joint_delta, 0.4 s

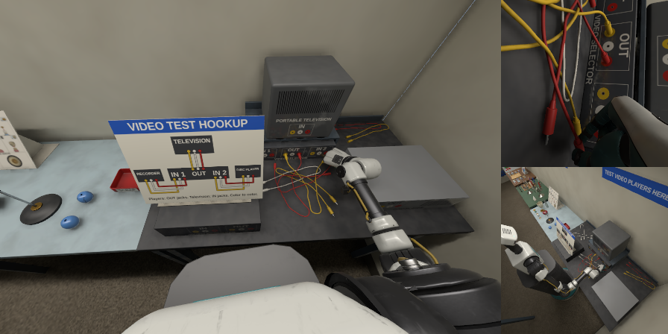R joints 3 39 91 42 -39 -63, 518 -482 31, 48 -49 -73, 69 72 -3, 1, tips 15 35 124, 16 58 126, 6 44 65, -10 41 58, -21 40 52. Torso joints 368. Base. Head -9 52. Camera 77 -16 661, 59 -9 -80, -15 -99 0

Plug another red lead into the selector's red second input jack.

R523558492702423285499t501507498i501491497m500500499r500502500l500500500 B500500500
